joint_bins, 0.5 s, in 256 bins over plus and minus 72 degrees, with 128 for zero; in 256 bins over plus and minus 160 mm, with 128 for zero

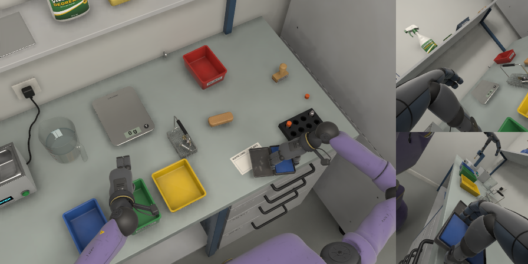R joints 68 80 -51 107 115 -69 -45, 459 -359 59, 1 6 -100, 39 92 6, 67, tips 17 -3 106, 26 80 107, 7 80 107. L joints 147 44 -118 114 64 -46 71, 581 151 254, 43 -13 -89, -85 26 -45, 83, tips 16 11 104, 26 -92 107, 7 -92 107. Torso joints 260. Camera 78 245 1393, 41 -26 -87, -48 -87 4

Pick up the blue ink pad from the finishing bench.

127 128 128 127 128 129 126 161 128 128 128 128 128 128 128 128 128 128 128 128 128 128 128 128 255 128 128 128 128 128 128 128 128 128 128
